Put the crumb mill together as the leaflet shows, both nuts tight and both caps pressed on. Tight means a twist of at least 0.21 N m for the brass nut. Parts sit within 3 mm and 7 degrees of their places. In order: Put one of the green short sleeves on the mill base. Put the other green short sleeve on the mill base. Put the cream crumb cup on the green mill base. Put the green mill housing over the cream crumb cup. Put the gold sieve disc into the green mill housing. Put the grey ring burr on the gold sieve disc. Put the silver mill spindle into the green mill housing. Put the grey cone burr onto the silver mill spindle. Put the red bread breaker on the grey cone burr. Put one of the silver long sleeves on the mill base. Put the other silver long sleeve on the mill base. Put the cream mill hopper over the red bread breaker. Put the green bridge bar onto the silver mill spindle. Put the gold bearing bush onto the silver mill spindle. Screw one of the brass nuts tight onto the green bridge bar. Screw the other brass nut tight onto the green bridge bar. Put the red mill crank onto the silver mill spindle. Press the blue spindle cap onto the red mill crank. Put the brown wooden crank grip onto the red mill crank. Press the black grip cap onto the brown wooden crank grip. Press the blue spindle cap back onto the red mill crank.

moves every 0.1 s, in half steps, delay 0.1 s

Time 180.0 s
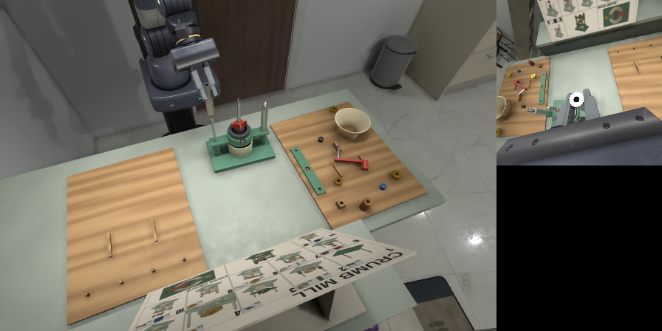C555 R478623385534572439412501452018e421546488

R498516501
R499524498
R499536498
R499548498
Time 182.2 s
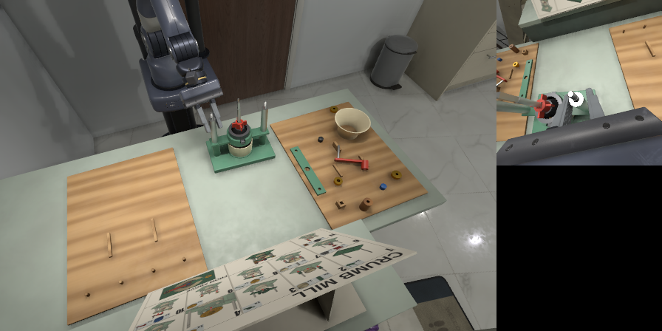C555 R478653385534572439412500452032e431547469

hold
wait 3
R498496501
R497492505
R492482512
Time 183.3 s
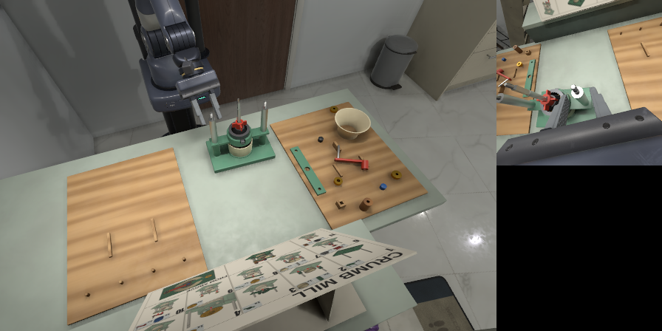C555 R476647389534572439412500452040e426546478

R487456519510500505500
R492456512513498509500
R495458507519496513500
R498466504515492514500
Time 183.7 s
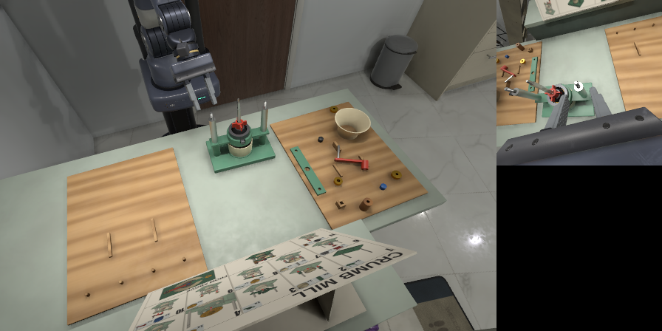C555 R473637393531577444413500451040e421546488

R500476503506484516500
R501484502499476517500
R500490500496474517500
R500492500496474517500
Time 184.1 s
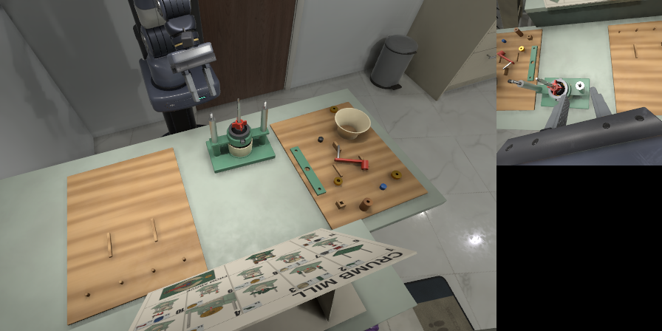C555 R473631394527584452421491439040e420546489

R500492500495472515500
R500492500493472517500
R500492500493472517500
R502492499495472515500
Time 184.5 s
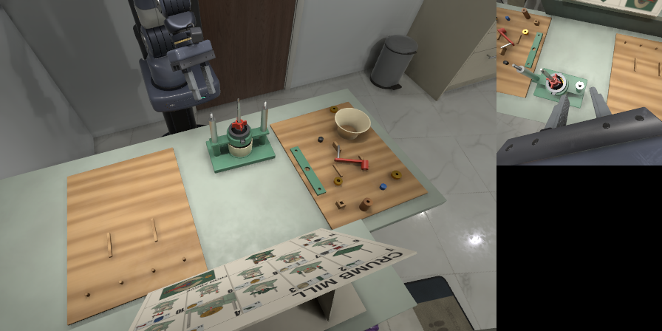C555 R473629394526585454435480427040e420546489

R502492499496472517500
R500492500494472518500
R500490500493474517500
R500490500493474517500
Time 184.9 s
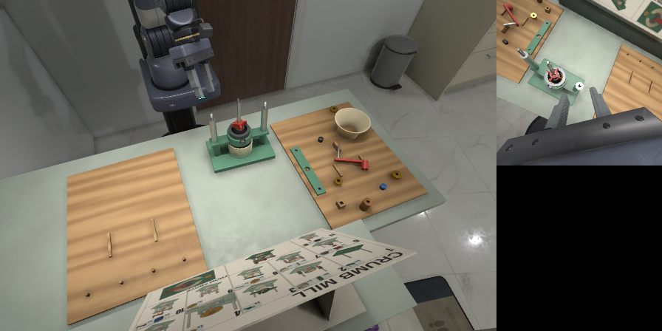C555 R474628394525586456456470416040e420546489

R500492500495472515500
R500492500495472515500
R500490500493474517500
R501490502493472517500
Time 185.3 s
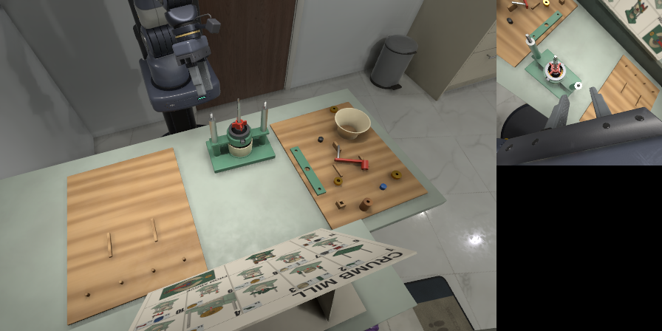C555 R474626394524587457479462410040e420546489

R501490502496472517500
R500490500496472517500
R500490500493472517500
R498492501493472517500
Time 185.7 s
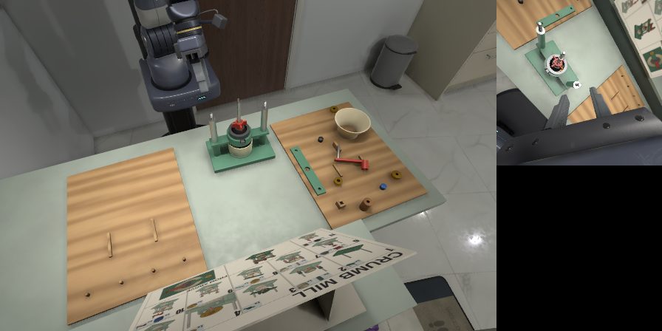C555 R474624395521588458503457410040e420546488

R498492501495474515500
R499492498495476515500
R499490498495478512500
R500494500497484508500
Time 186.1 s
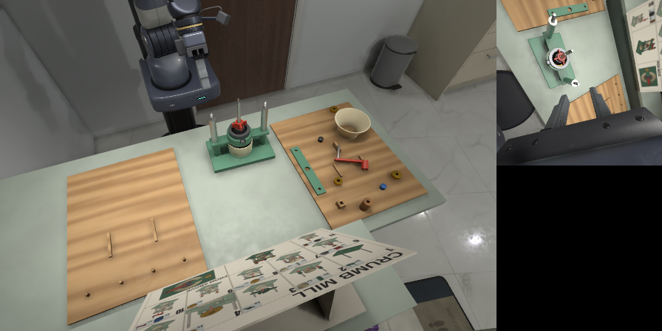C555 R474622395519589458527454415040e420546488

R497496500498492504500
hold
hold
R500500500
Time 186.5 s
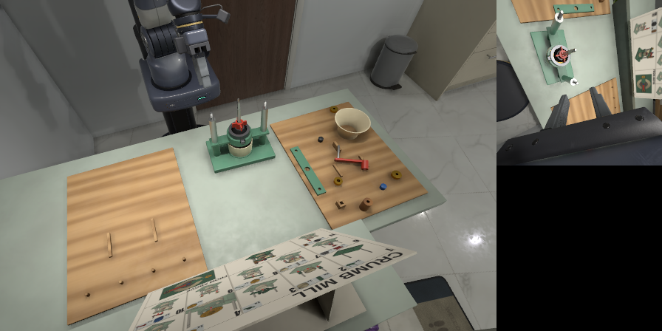C555 R474621395518589458535454419040e420546488

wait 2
B500505500
B500514500
B500524500
B500533500
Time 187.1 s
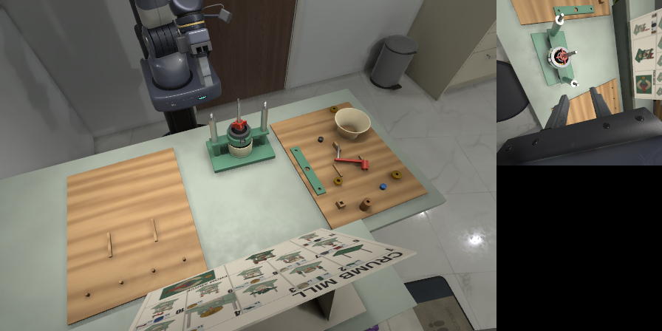C555 R476621395519589458535454418040e423546489

B501541500
B501549500
B500555500
B500561499
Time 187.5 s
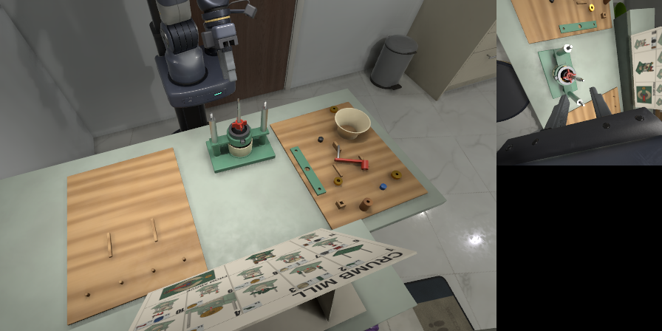C555 R493621402519589458535454418040e439546496

B501564499
B501566500
B500567500
B500566500
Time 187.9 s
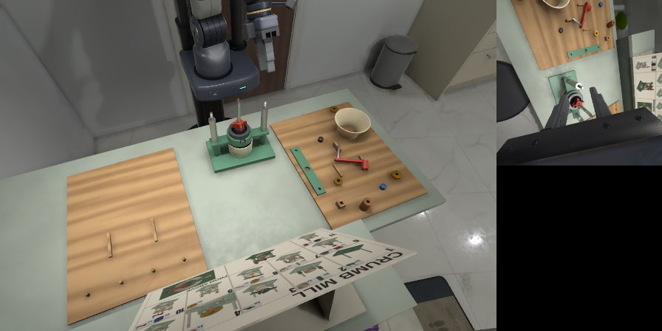C555 R519621412518589458535454418040e465546506

B501564500
B501561499
B500556499
B500550500
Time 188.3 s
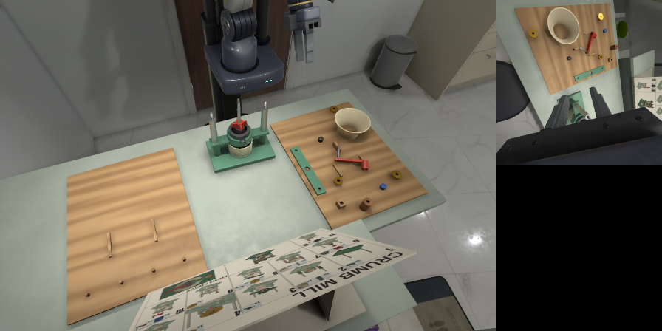C555 R546621423518589458535454418040e492546516

B500542500
B500533500
B500524500
B501515500
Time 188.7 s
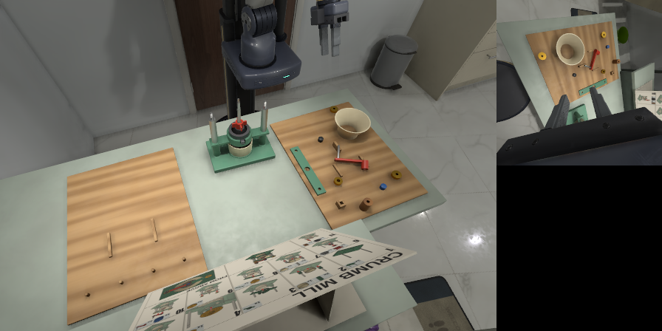C555 R565621430518589458535454418040e512546524

hold
hold
hold
hold
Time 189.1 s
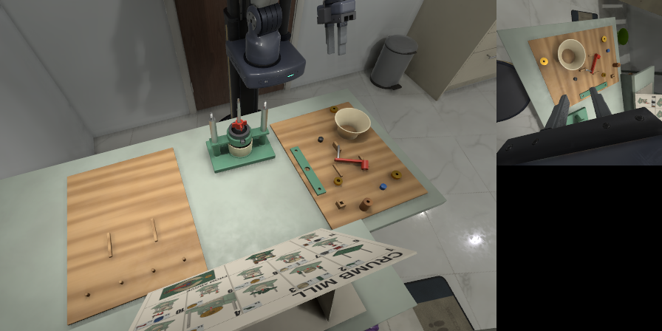C555 R567621431518589458535454418040e513546525

hold
hold
hold
R500506500
R504514499500498500503
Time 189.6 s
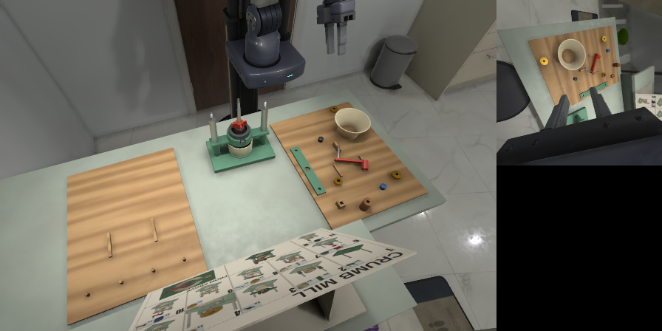C555 R567621431518589458535454418040e513546524

R513536497500494500500
R519558494500492500494
R523570496500490500500
R527574501500488500496
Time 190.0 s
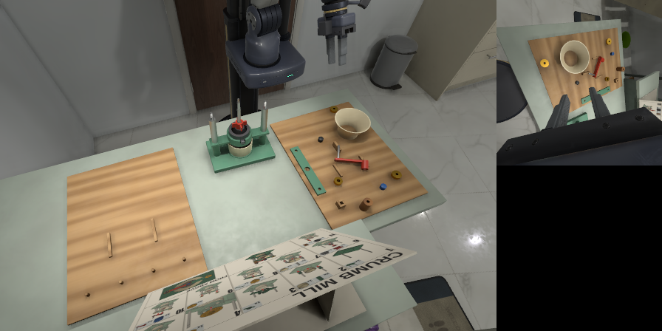C555 R571633430521589459540454420036e517546518

R527578501500488500500
R527580501500488500500
R524578500499488498500
R521578497499490498496
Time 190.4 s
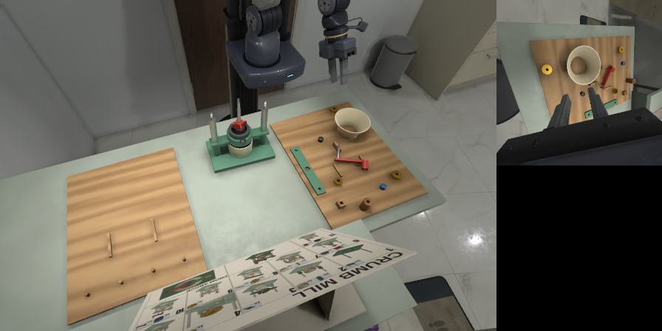C555 R577648430523589461546454424034e522546510

R519574497500490500500
R517568496500490500500
R515554493
R512542492502498499497
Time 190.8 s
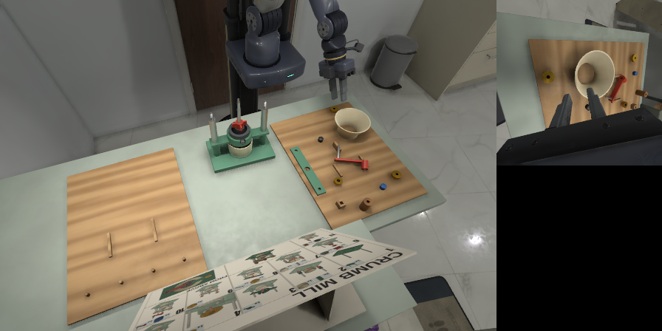C555 R581664429526589462551454428030e531549498

R511534491
R508530488
R508528488
R506528489500500500497
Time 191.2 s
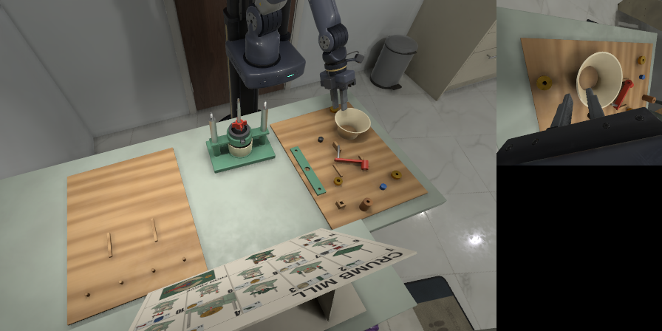C555 R584673426527589463552454427027e538553489

R506524489500500500507
R505522490
R503516495
R502506499
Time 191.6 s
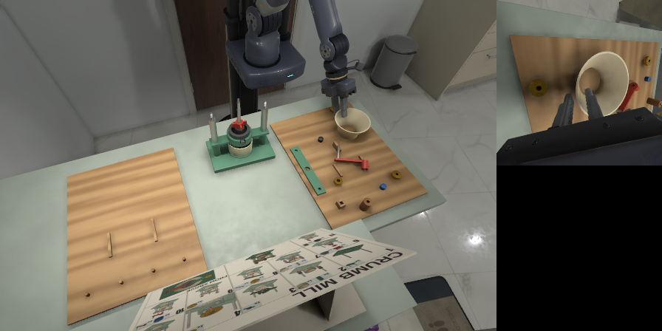C555 R585678424527589463552455427024e541555485

R500500500
hold
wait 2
R498500501499500498495
hold
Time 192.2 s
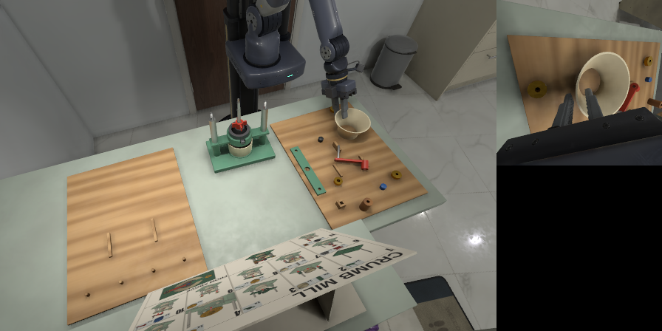C555 R585678424527589463552454427024e542556484

hold
R498498501500500500495
hold
R498498501500500500496
